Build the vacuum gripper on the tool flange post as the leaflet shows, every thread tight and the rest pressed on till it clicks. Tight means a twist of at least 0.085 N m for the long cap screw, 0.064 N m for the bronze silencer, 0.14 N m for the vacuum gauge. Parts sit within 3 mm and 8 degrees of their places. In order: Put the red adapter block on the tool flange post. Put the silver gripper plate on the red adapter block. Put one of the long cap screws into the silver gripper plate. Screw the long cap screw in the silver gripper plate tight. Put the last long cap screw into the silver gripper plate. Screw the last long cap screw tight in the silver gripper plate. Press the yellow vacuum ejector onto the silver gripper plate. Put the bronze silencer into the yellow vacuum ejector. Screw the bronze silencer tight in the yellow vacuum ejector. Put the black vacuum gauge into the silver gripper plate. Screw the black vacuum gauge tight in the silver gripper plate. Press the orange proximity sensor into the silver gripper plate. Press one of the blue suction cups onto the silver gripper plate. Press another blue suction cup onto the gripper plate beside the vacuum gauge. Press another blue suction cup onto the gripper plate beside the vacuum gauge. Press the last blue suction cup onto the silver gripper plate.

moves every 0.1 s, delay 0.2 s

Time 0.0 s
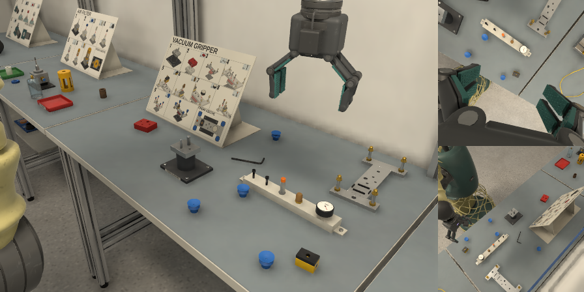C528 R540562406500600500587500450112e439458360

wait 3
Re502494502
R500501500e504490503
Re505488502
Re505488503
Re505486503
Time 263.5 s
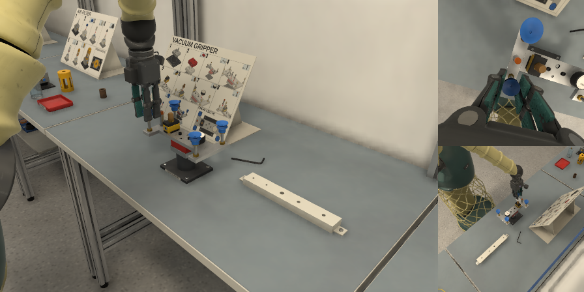C528 R450601487500600500571500429028e467454409

hold
R499501500500500500520
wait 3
R500497499
R500494500
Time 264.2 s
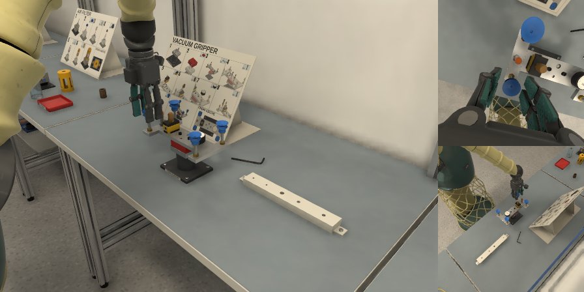C528 R450602487500600500571500429048e467454409

R500489500
R500482500
R500474499
R500467499e504488480
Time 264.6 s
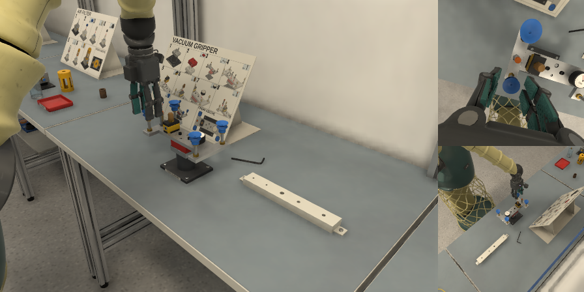C528 R450599487500600500571500429048e467453408

R500464500e505488479
R499467500e502489481
R498472500e500491484
R499478500e500493488
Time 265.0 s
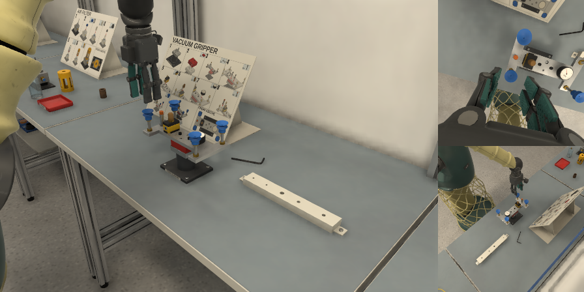C528 R450586487500600500571500429048e468447399

R500484500e501495492
R500491500
R500495500
R500498501
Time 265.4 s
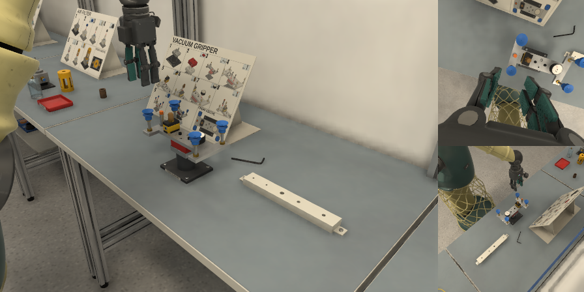C528 R450575487500600500571500429048e469444393

hold
hold
hold
hold
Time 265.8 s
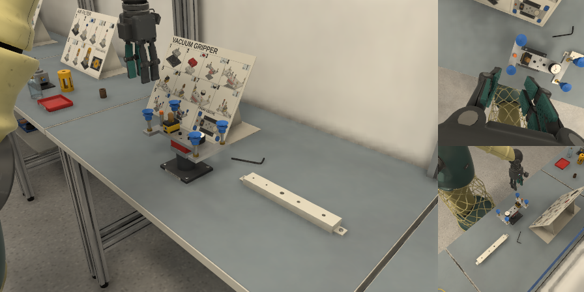C528 R450574487500600500571500429048e469444393

hold
hold
hold
hold
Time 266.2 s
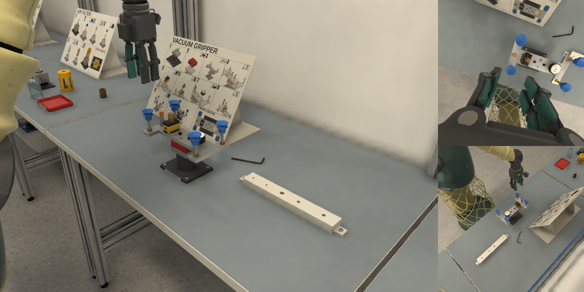C528 R450574487500600500571500429048e469444393

hold
hold
hold
hold
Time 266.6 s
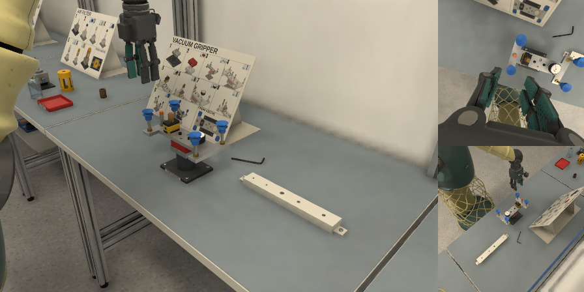C528 R450574487500600500571500429048e469444393

done
